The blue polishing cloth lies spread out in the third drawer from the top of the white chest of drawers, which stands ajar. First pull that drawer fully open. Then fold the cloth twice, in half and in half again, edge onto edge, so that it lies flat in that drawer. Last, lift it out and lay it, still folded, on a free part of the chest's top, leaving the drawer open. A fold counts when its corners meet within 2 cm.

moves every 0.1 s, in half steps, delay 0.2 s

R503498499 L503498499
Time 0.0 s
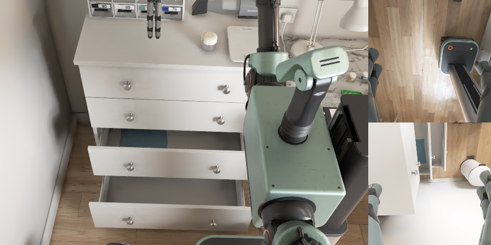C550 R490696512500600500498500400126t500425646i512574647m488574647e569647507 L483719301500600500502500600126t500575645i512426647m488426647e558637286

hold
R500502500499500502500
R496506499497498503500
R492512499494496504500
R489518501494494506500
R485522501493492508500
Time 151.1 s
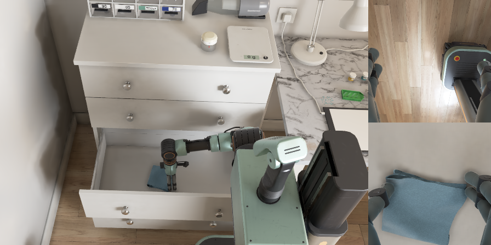C550 R507911499507600499507499400096t500443645i512554646m488558647e581834501 L483789301500600500502500600126t500575645i512426647m488426647e558707286

R487478494501522504500
R482476490502528507500
R481476487499530508500
R482480490500526506500
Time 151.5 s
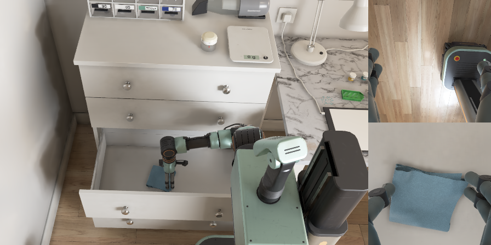C550 R505907498505600499497499400093t500444645i512554646m488555647e580833503 L483789301500600500502500600126t500575645i512426647m488426647e558707286

R489486494501516504500
R495492496501508503500
hold
hold
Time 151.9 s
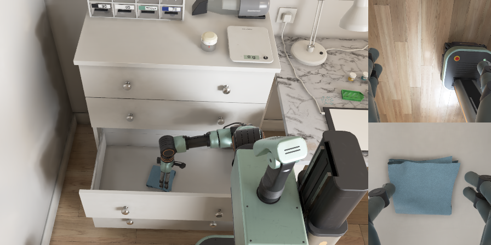C550 R502903496500600499478499402093t500445645i512554646m488554647e580832503 L483789301500600500502500600126t500575645i512426647m488426647e558707286

hold
R500498500500506500500t500504500i500495500m500495500
R497498501500514500500
R497498501500524500500i500495500m500495500
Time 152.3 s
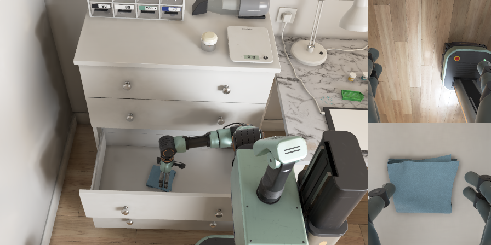C550 R502903496500600500476500403091t500445645i512553646m488553647e580832503 L483789301500600500502500600126t500575645i512426647m488426647e558707286

R495498503500532500500t500503500i500495500m500495500
R495498503500536500500
R495498503500536500500t500503500i500498500
R495498503500536500500t500503500
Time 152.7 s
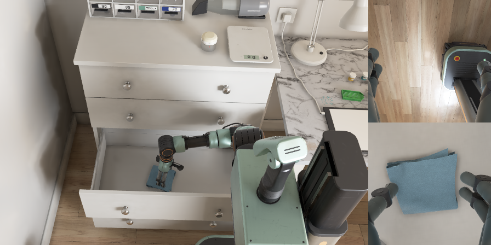C550 R500902497500600500459500409082t500449645i512547646m488548647e579832503 L483789301500600500502500600126t500575645i512426647m488426647e558707286

R493498502499538502500t500499500i500499500m500499500
R493498502499538502500t500499500m500499500
R493498502500538500500t500501500
R496498501500536500500t500503500
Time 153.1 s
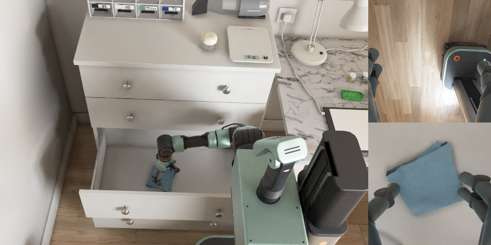C550 R499902497499600499432499427079t500450645i512546646m488546647e578833502 L483789301500600500502500600126t500575645i512426647m488426647e558707286

R496498501500536500500
R495498503500538500500
R493498502500538500500
R493498502500536500500
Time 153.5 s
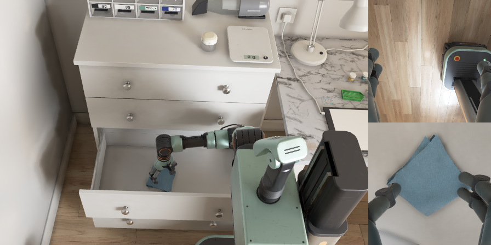C550 R498902497500600500416499445076t500453645i512546646m488546647e577834502 L483789301500600500502500600126t500575645i512426647m488426647e558707286

R493496502500536500500
R495498503500538500500
R495498503500538500500
R495498503500536500500
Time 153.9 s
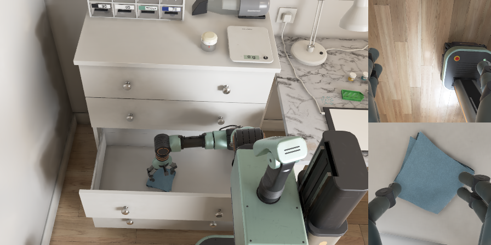C550 R496902498500600500403500475076t500453645i512546646m488546647e575835501 L483789301500600500502500600126t500575645i512426647m488426647e558707286

R495498503500536500500
R493498502500538500500
R493498502500536500500
R496498501499534502500
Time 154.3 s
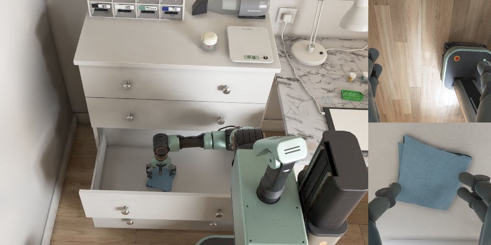C550 R494902499500600500400500503076t500453645i512546646m488546647e573835500 L483789301500600500502500600126t500575645i512426647m488426647e558707286

R496498501501532503500
R497498501502524501500
R497498501500514500500
hold
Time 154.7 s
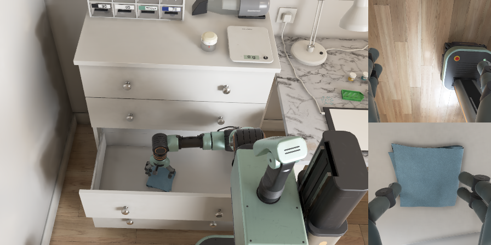C550 R493902499499600500403499526076t500453645i512546646m488546647e573836500 L483789301500600500502500600126t500575645i512426647m488426647e558707286

R500498500500502500500
hold
hold
R505512510500498500500
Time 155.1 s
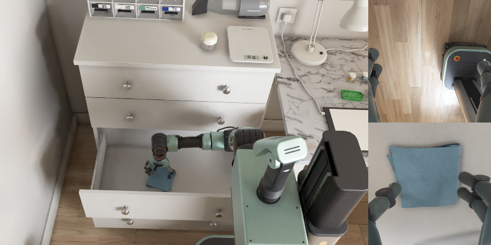C550 R493902499499600500404499529076t500453645i512546646m488546647e572836500 L483789301500600500502500600126t500575645i512426647m488426647e558707286

R509526518500496500500
R509530516
R505528510500498500500
R503526505
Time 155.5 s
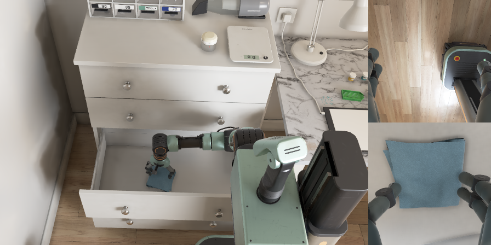C550 R494907501500600500404500527076t500453645i512546646m488546647e573836499 L483789301500600500502500600126t500575645i512426647m488426647e558707286

R500522500
R503514499
hold
hold
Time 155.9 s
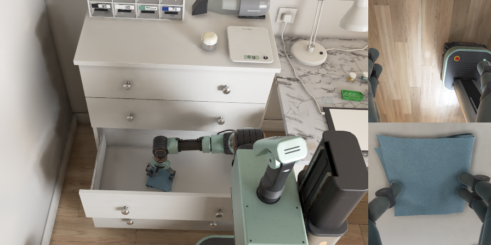C550 R494912502500600500404500527076t500453645i512546646m488546647e572838497 L483789301500600500502500600126t500575645i512426647m488426647e558707286

Ri500501500
hold
R500500500
R500504500
R501504498
R501504498
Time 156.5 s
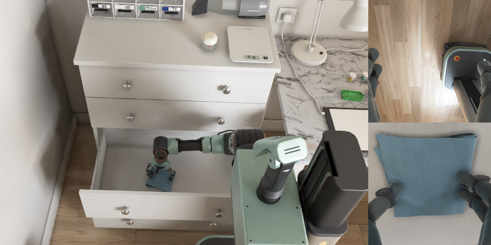C550 R495912502500600500404500527076t500453645i512546646m488546647e572838497 L483789301500600500502500600126t500575645i512426647m488426647e558707286

R503504499
hold
R502504501
Rt500504500i500495500m500496500
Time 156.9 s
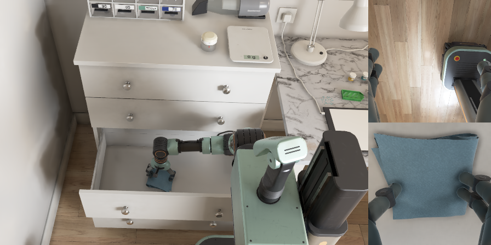C550 R494913502500600500404500526076t500453645i512547646m488546646e572838496 L483789301500600500502500600126t500575645i512426647m488426647e558707286

Ri500496500
Rt500512500i500491500m500491500
Rt500519498i500486499m500486499
Rt500520498i500484499m500485499
Rt500518497i500484498m500485498
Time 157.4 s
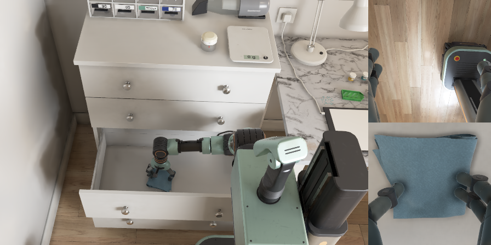C550 R495913502500600500404500526059t500463645i512539646m488538646e572838496 L483789301500600500502500600126t500575645i512426647m488426647e558707286

R501504498t500513497i500487498m500487498
Rt500507499i500491499m500491499
R502502501t500502501i500496501
R502502501t500498502m500499501
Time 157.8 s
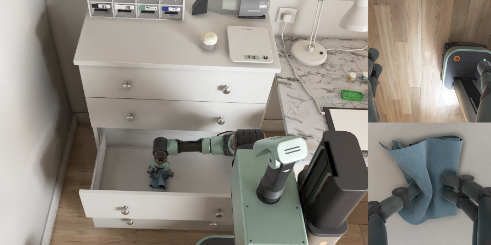C550 R494913502500600500404500526027t500480642i512523644m488523644e572838496 L483789301500600500502500600126t500575645i512426647m488426647e558707286

R502504501t500498502
Rt500498502i500500501m500500501
Rt500497502
Rt500496502i500502501m500502501
Rt500494502i500504501m500504501
Rt500492502i500506501m500506501
Rt500491502m500506501
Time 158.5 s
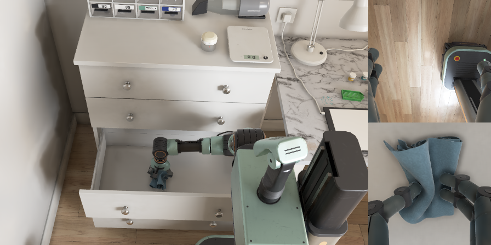C550 R494913502500600500404500526025t500480644i512522646m488522646e572838496 L483789301500600500502500600126t500575645i512426647m488426647e558707286

R504504501t500491502i500505501m500505501
Rt500491502i500504501m500504501
R504506499i500504501m500504501
Rt500501501i500497500m500497500
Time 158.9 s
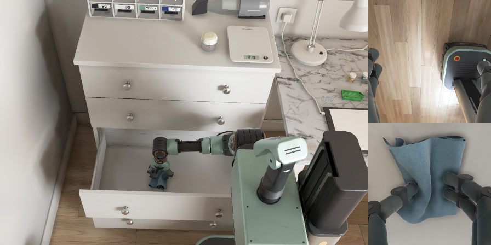C550 R494913502500600500404500526036t500474645i512527647m488527646e572838496 L483789301500600500502500600126t500575645i512426647m488426647e558707286

R504506499t500503500m500497499
Rt500509498i500492498m500492498
R502504501t500516495i500487496m500487496
R502504501t500516495i500487496m500487497
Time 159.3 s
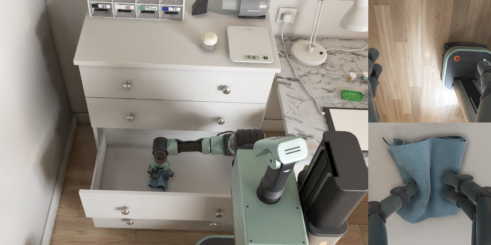C550 R494913502500600500404500526034t500474645i512525647m488525646e572838496 L483789301500600500502500600126t500575645i512426647m488426647e558707286

Rt500512497i500490498m500490498
R503502499500500500500t500508498i500493499m500493499
Rt500507499i500493499m500493499
R502502501t500506499
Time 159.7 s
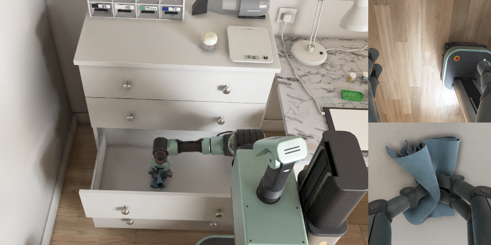C550 R495913502500600500404500526006t500490641i512513644m488513644e572839496 L483789301500600500502500600126t500575645i512426647m488426647e558707286

R502504501t500504499i500495499m500495499
Rt500501500i500497500m500497500
Rt500499501i500499501m500499501
Rt500500501i500498500m500498500
R502506501t500506498i500494498m500494498
Rt500510496i500491497m500491497
R502504501t500510496i500491497m500491497
Rt500510496
Ri500491497m500491497
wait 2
Rt500511496
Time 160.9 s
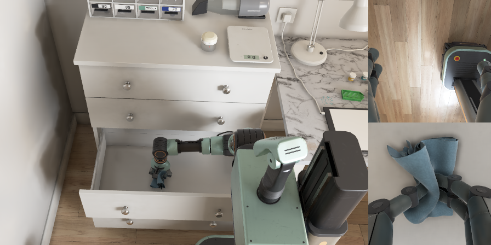C550 R494913502500600500404500526005t500490643i512511645m488511645e572839496 L483789301500600500502500600126t500575645i512426647m488426647e558707286

R502498501e501496498 L502492501e500494500
R502492501e501488498 L502484501e500486500
R502484501t500511495i500490496m500490496e499480497 L502478501e498478499
R503474499t500511495m500489496e499474497 L502474501e497474501
R502464501e500468500 L503468499e497468501
R502460501e500464500 L503462499e497464501
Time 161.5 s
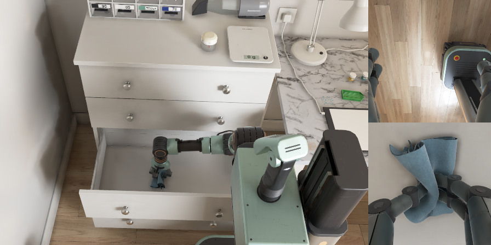C550 R494912502500600500404500526005t500490643i512511645m488512645e572836496 L483787301500600500502500600126t500575645i512426647m488426647e558704286

R500456500e499460502 L500456500e499458502
R500450500t500512495e499456502 L500450500e501456504
R500450500e499456502 L503450499e501456503
R501450498e499456502 L503450499e501456503
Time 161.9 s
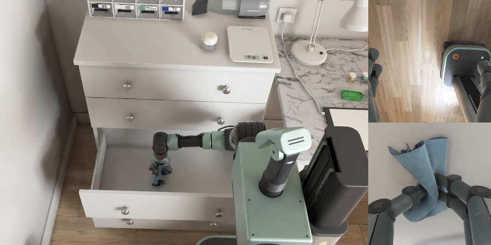C550 R495902502500600500404500526004t500490643i512511645m488511645e572826496 L483777301500600500502500600126t500575645i512426647m488426647e558694286

R501456498i500489496e500458500 L502456501e499458502
R500458500e498458499 L502458501e497458501
R502458501e498458499 L502458501e498458499
R502456501m500489496e500458500 L503458499e498458499
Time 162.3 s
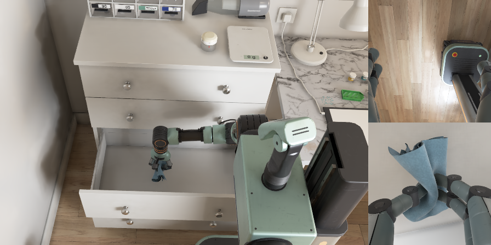C550 R494893502500600500404500526004t500490643i512511645m488512646e572819497 L483768301500600500502500600126t500575645i512426647m488426647e558687287

R500456500e500458500 L503456499e497458501
R500456500e498460499 L503456499e497458501
R501458498i500489496m500488495e498460499 L500458500e497458501
R503456499t500513494e500460500 L500458500e497458501
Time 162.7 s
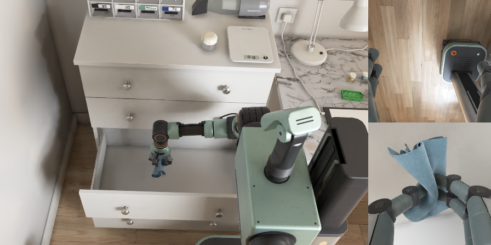C550 R494883502500600500404500526004t500490644i512511645m488511646e572807497 L483758301500600500502500600126t500575645i512426647m488426647e558675287

R502458501e500460500 L502458501e497458501
R502460501e498460499 L503460499e498460499
R500458500e499460497 L503460499e498460499
R500460500e499462497 L503460499e498460499
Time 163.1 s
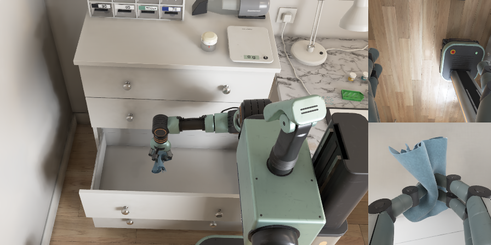C550 R495874502500600500404500526004t500490644i512511646m488511646e572798497 L483749301500600500502500600126t500575645i512426647m488426647e558666287

R500456500e498458499 L502456501e499458502
R503456499e500460500 L502456501e499458502
R503456499e500460500 L503456499e499458502
R502458501e498460499 L503458499e498460499
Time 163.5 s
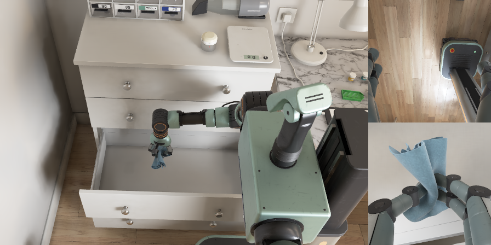C550 R494866502500600500404500526004t500490644i512511646m488511646e572792497 L483741301500600500502500600126t500575645i512426647m488426647e558660287

R500458500e498460499 L503460499e498460499
R500460500e499462497 L502460501e498460499
R501458498e498460499 L502458501e499458502
R502456501e498458499 L503456499e497458501
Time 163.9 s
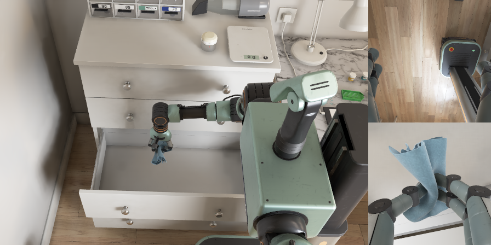C550 R494857502500600500404500526004t500490644i512511646m488511646e572783497 L483732301500600500502500600126t500575645i512426647m488426647e558651287

R502456501e500458500 L503456499e498458499
R502458501e499460497 L503458499e498458499
R501458498e499460497 L502458501e497458501
R501456498e498460499 L502458501e497458501
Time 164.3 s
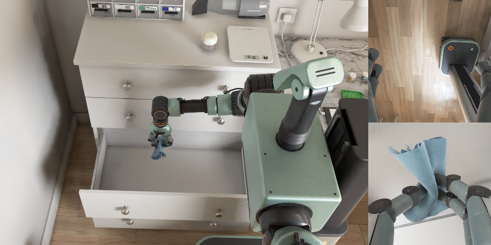C550 R494847502500600500404500526004t500490644i512511646m488511646e572771497 L483722301500600500502500600126t500575645i512426647m488426647e558640287

R502456501e500458500 L503456499e499458502
R502458501e500460500 L503458499e498460499
R502458501e498460499 L503458499e498458499
R501456498e498460499 L503458499e497458501
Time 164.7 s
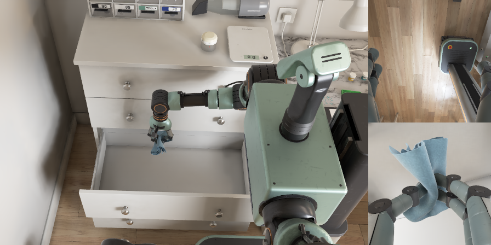C550 R494838502500600500404500526004t500490644i512511646m488511646e572762497 L483713301500600500502500600126t500575645i512426647m488426647e558631287

R501456498e498458499 L503456499e499458502
R502458501e498460499 L502458501e497458501
R502458501e498460499 L502458501e497458501
R502458501e498460499 L504458499e497458501
